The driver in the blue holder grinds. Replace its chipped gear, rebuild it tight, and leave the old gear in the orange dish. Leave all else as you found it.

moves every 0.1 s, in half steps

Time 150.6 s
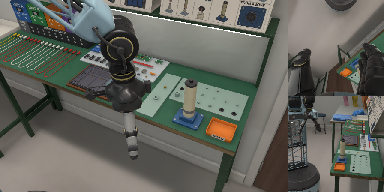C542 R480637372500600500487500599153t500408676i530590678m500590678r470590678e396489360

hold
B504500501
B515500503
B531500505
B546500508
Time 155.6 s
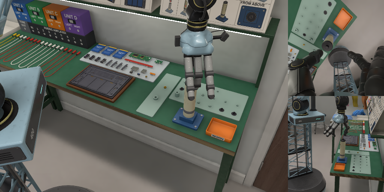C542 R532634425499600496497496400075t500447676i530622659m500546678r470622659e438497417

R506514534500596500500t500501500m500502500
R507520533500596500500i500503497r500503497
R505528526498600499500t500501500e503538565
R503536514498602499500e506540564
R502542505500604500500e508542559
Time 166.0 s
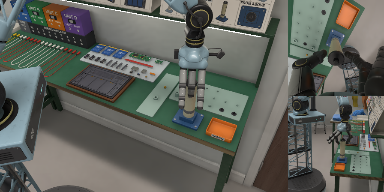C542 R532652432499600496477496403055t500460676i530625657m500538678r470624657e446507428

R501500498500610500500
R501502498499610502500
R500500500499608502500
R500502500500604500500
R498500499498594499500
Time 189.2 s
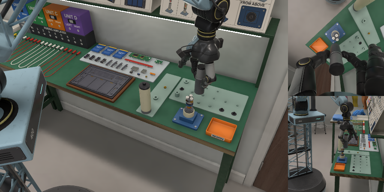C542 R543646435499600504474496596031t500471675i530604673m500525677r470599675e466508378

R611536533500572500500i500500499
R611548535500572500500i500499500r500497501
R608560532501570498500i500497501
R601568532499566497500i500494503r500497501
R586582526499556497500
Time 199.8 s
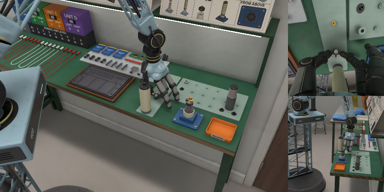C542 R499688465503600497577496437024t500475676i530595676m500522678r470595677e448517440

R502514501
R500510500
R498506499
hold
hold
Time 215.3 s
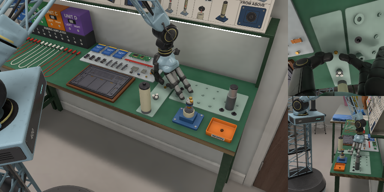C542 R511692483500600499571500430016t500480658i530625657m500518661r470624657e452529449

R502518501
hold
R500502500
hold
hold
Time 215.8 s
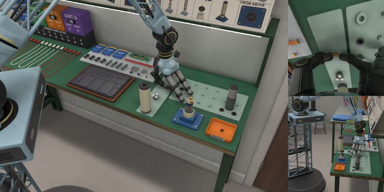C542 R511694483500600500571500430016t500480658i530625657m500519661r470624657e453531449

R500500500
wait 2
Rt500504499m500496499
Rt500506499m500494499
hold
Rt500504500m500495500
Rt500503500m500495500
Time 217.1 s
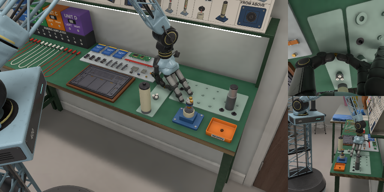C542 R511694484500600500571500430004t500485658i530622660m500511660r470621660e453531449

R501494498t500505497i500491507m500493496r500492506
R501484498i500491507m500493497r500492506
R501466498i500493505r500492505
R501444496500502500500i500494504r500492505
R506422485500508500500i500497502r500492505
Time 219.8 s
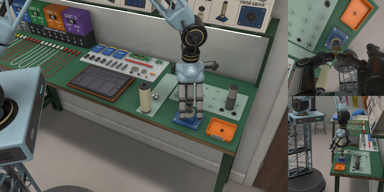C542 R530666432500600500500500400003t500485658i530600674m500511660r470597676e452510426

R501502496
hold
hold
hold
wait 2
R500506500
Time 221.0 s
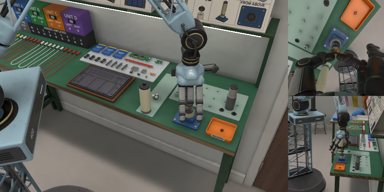C542 R530668431500600500500500400003t500485658i530600674m500511660r470597676e454512426

hold
hold
R500502500t500504498m500495498
R500502500500498500500t500501499m500498499
Rt500499500m500501500
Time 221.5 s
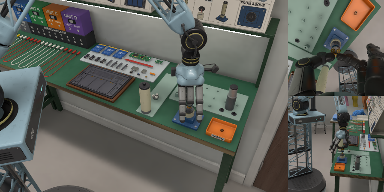C542 R530668432500600500501500400003t500485658i530600674m500511660r470597676e454512426

hold
Rt500498500m500502500
R500498500m500502500
R500490500t500496500m500504500
R500480500t500496500i500512493m500505500r500513492
R500470500t500497500i500514491r500517490
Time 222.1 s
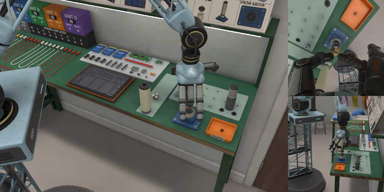C542 R530666432500600500501500400013t500481658i530607671m500516660r470603672e453511426

R500464500500502500500i500512492r500516490
R500468500i500506496r500515489
R500478500i500513489m500501500r500512491
R500488500i500511491
Ri500508493r500504496
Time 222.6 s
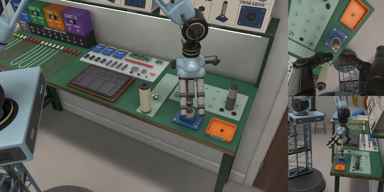C542 R530660432500600500500500400015t500480658i530623659m500518660r470623658e450508425

Rr500502498
Ri500501499
Ri500503497
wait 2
Rt500497503m500503503
Rt500482515m500518514
Rt500458522m500544521
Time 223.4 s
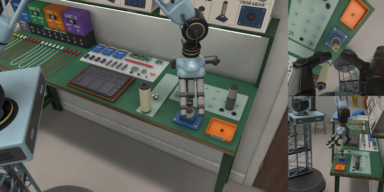C542 R530660432500600500500500400036t500470667i530622659m500529670r470625657e450508425

Rt500441516m500558515
Rt500449505m500551503
Rt500468498m500531497
Rt500482496m500514497
Rt500491497
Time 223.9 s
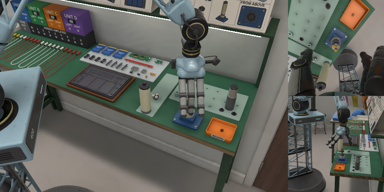C542 R530660432500600500500500400153t500410677i530622659m500590678r470625657e450508425

hold
R497498501500498500500t500501499i500502498m500497500
R493496506500496500500t500505500m500493500
R486494514500490500500t500508500m500491500
R477492526498482499500t500510499i500503497m500490499
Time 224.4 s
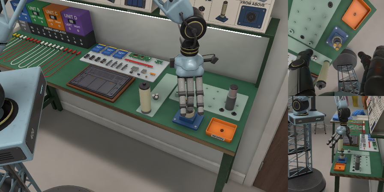C542 R528660433500600500505500400143t500416677i530621660m500581679r470625657e449507425

R467492537498472499500t500510499m500490499
R456492548498464499500t500508499m500490499
R449494556498456499500t500507500m500490500
R442498564498452499500t500506500m500490500
R438508568498450499500t500507500m500489501
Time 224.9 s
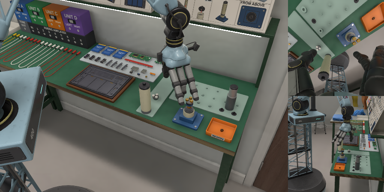C542 R516658447501600498539498408115t500427676i530621661m500565678r470625657e442503427

R439516567498450499500t500507499m500489500
R443530562498452499500t500508500m500488500
R446542559498456499500t500508500m500488500
R452556548498462499500t500509500m500489500
R461562541500470500500t500509500m500489500
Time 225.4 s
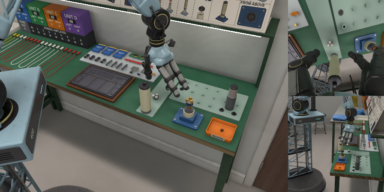C542 R503668461503600497571496430086t500438676i530621661m500548678r470625657e439505433

R472564528500478500500t500509500m500489500
R484558515500488500500t500509500m500488500
R490550509500494500500t500509500m500488500
R497538503t500510500m500495500
R500528500502498501500t500510500m500495500
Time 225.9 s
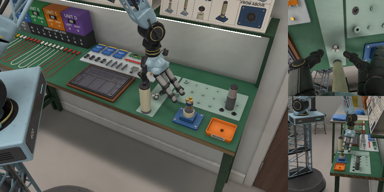C542 R499681465503600496577496436059t500451676i530621661m500533678r470625657e443513440

R500516500t500511500
R500510500t500512500
Rt500508500
Rt500506498i500503497m500489497r500498502
Rt500502500i500504496m500499500r500501500
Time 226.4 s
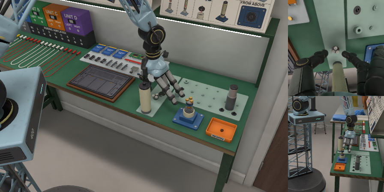C542 R499683465503600497577496436039t500464675i530620661m500526677r470624657e445514440

Rt500504500m500502500
R500500500t500506499i500504497m500496499r500498501
Rt500503500i500505496m500503500r500499500
R500502500t500501500m500502501
R500508500t500501500r500503497
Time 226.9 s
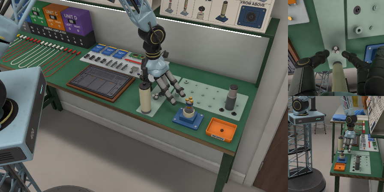C542 R499683465503600497577496436039t500467675i530623658m500529678r470619662e445514440

R498516499500502500500t500501501r500503497
R498526499r500503497
R500532500i500502498r500503497
R500528500r500503497
R500518500
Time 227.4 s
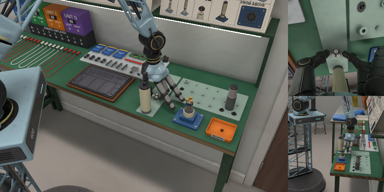C542 R499690465502600497577496436038t500468676i530623659m500530678r470616664e448518442

R499508497
hold
R501506498t500499500r500506495
hold
hold
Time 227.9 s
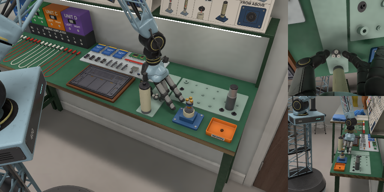C542 R499690465502600498577497436038t500469676i530623659m500530678r470618663e449519442

Rt500504500i500502498m500496500r500507493
Rt500505500m500495500
Rm500495500
Rt500505500m500495500
Rt500505500m500495500
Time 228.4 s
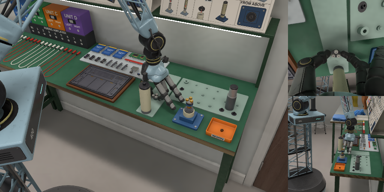C542 R499690465502600498577497436028t500473676i530622659m500524678r470619662e449519442

Rm500495500
Rt500505500m500500499
Rt500502499i500502498m500495498r500505496
Rt500505498i500499500m500491497r500502498
Rt500506498i500495504m500488497r500497502
Ri500493506r500493506
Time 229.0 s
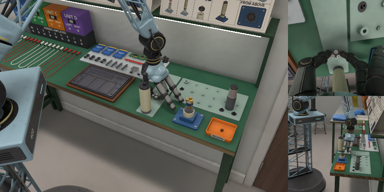C542 R499690465502600498577497436025t500474675i530617663m500522678r470617663e449519442

Ri500494505m500490497r500494505
Ri500495503r500496503
Ri500496503r500496503
Ri500498501
hold
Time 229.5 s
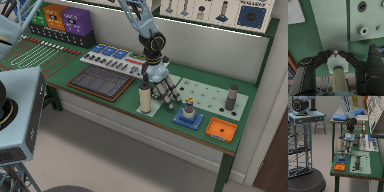C542 R499690465502600498577497436024t500474675i530608671m500522678r470610669e449519442

hold
Ri500497502r500499501
Ri500495503
hold
hold
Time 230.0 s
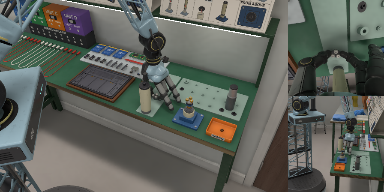C542 R499690465502600498577497436024t500474675i530603673m500522678r470608670e449519442

R501502498i500498501
R501500498
hold
R501498498i500498501
R501496498t500504499m500494498
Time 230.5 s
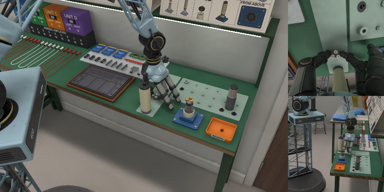C542 R499690465502600497576496436024t500474676i530601674m500521678r470608670e449519442

R500494500t500503499i500501499m500496499r500503498
R500494500i500503497r500505497
Ri500505496r500506496
Ri500506497r500504497
hold
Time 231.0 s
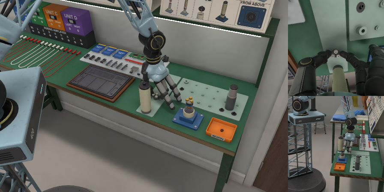C542 R500689465503600497576496436025t500474676i530607670m500522678r470614666e448518442

Ri500503498r500503498
hold
hold
R500490500
R501476498
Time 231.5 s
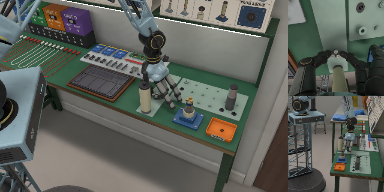C542 R500688465503600497576496436025t500474676i530609669m500522678r470615665e448518442

R501452496
R507432494
R517412483500496500500
R531404469500494500500i500501500
R548408452500492500500t500504499i500499501m500494498r500500499
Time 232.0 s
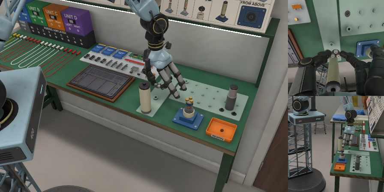C542 R504669461503600498578496438025t500474676i530609668m500522678r470615666e441507434

R560422442500492500500i500496502m500493498r500499501
R571444431497490501500t500505498i500493504m500492497r500498501
R579460425497490501500t500506498i500492505m500491497r500499501
R582478420499488502500i500493504m500490497r500498501
R583490420500488500500t500506498i500493503
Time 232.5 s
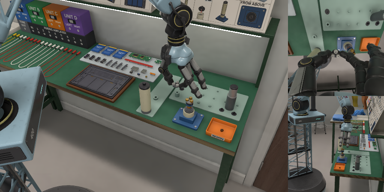C542 R522657443503600498584496445024t500474675i530600674m500521678r470607671e445502420

R572506427500490500500t500507498
R559516441500492500500i500497501r500502498
R534522466
R515522484
R503516497
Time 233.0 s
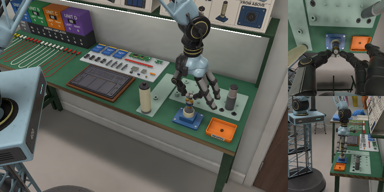C542 R532661432503600498586497449024t500474675i530596675m500521678r470602674e455506414

R501508498t500504499m500493498
Rt500503500i500504498m500496499r500509494
Ri500508496r500511493
R499500502t500503499i500510495r500512492
Ri500508496
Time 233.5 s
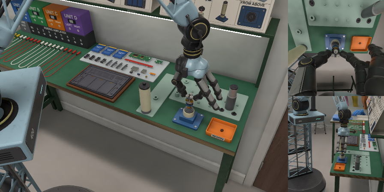C542 R532662432503600498586496449025t500474676i530604671m500522678r470612668e455507414

Ri500506497r500505496
hold
hold
R500504500
R501508498
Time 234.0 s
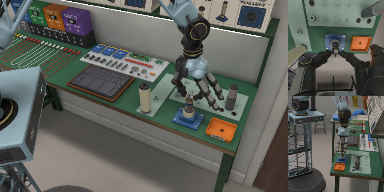C542 R532663432503600498586496449025t500474676i530609669m500522678r470611668e456507414

R501508498
hold
hold
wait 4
R500504500
R500508500
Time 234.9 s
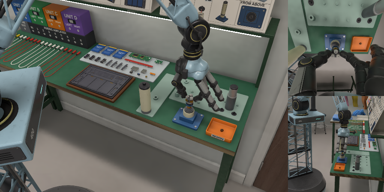C542 R532664432503600498586496449025t500474676i530609669m500522678r470611668e456508414

hold
R500502500
hold
hold
hold
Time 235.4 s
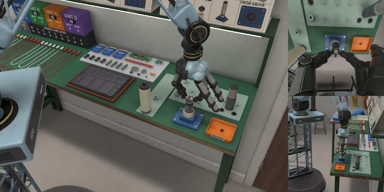C542 R533664432503600498586496449025t500474676i530609669m500522678r470611668e457508414

R500500500500498500500t500502499m500498499r500503498
Rt500499500m500499500r500501500
Rm500501500
Rt500499500
Rt500499500m500501500
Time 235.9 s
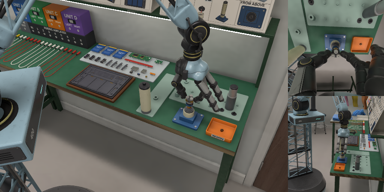C542 R533664432503600498586496450028t500473676i530609669m500524679r470611668e457508414

Rt500498500m500501500
R498488499t500495500i500501499m500505500r500501500
R500476500t500492500i500508494m500509500r500507495
R504464501501494498500t500489500i500512491m500511499r500510493
R514462503500486500500t500489500i500511492m500511499r500509492
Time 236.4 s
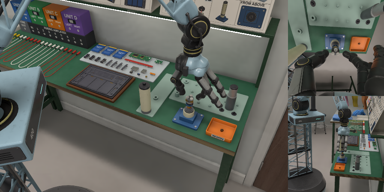C542 R533660432504600498588496452046t500464676i530617663m500533678r470619662e455506413

R534468511500464500500t500493500i500508494r500506495
R559478518500442500500t500497500i500505496m500504500r500505496
R582490527500420500500i500503497
R596494528500408500500i500502498r500504497
R600498529500404500500r500503497
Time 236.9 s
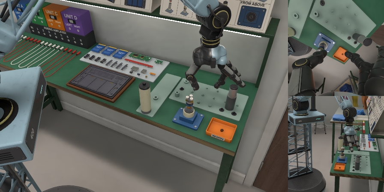C542 R551655438504600500599496511056t500459676i530624657m500538678r470623658e463511407

R599502527500404500500
R596504528502404501500
R593508526503408499500
R581510524503422499500
R563512520501438498500
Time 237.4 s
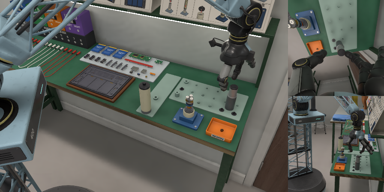C542 R573657444502600503564497577056t500459676i530624657m500538678r470625657e480528399

R542512514501458498500
R527512508501474498500
R513508505501486498500
R506504502
hold
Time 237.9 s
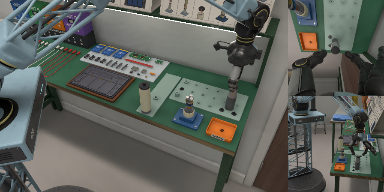C542 R578659446502600503549496587056t500459676i530624657m500538678r470625657e485535399

hold
hold
R499512502
R499528502
R498554499
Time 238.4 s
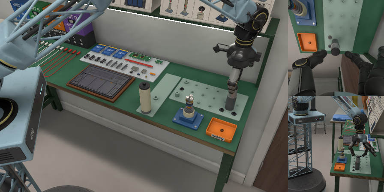C542 R578663446502600503549496587056t500459676i530624657m500538678r470625657e486537399

R500572500
R498578499
R500570500
R500550500
R500532500
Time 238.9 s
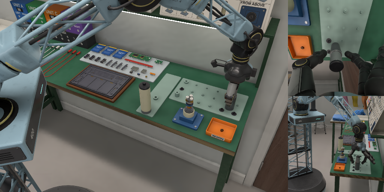C542 R578679446502600503549496587056t500459676i530624657m500538678r470625657e490546401

R500516500
R500508500
hold
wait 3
Rt500502500m500499500
Rt500505500m500495500
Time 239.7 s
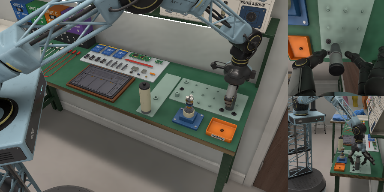C542 R578680446502600503549496587055t500460676i530624657m500538678r470625657e491547401

Rt500508500m500492500
Rt500511500m500489500
Rt500508500m500493500
Rt500507499i500498502m500490498r500497502
Rt500515495i500495505m500478492r500493506
